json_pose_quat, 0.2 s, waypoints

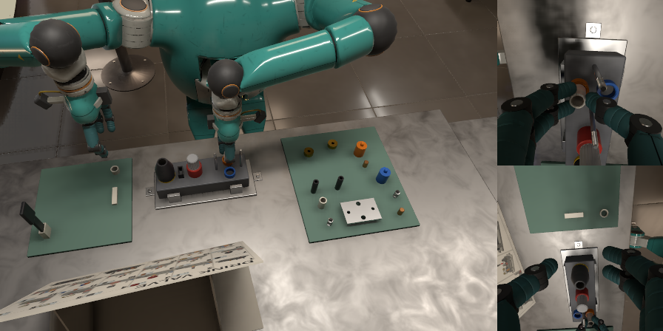R 446 -292 205, 0 1 -100, -100 1 0, 48, tips 0 -33 146, 12 32 146, -12 32 147. L 435 -40 90, -1 -3 -100, 100 0 -1, 8, tips 0 13 145, 12 -12 146, -12 -13 147. Base. Camera 979 -81 821, -56 9 -82, 16 99 1
{"right": {"position": [0.446, -0.292, 0.205], "rotation": [0.002, -0.702, 0.712, 0.004], "gripper": 0.048, "thumb": [0.000, -0.033, 0.146], "index": [0.012, 0.032, 0.146], "middle": [-0.012, 0.032, 0.147]}, "left": {"position": [0.435, -0.040, 0.090], "rotation": [0.004, 0.708, 0.706, -0.014], "gripper": 0.008, "thumb": [0.000, 0.013, 0.145], "index": [0.012, -0.012, 0.146], "middle": [-0.012, -0.013, 0.147]}, "base": [0.000, 0.000, 0.000]}

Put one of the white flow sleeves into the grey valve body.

{"right": {"index": [0.012, 0.031, 0.146]}, "left": {"position": [0.435, -0.040, 0.087], "gripper": 0.000, "thumb": [0.000, 0.008, 0.143], "index": [0.012, -0.008, 0.145], "middle": [-0.012, -0.007, 0.145]}}
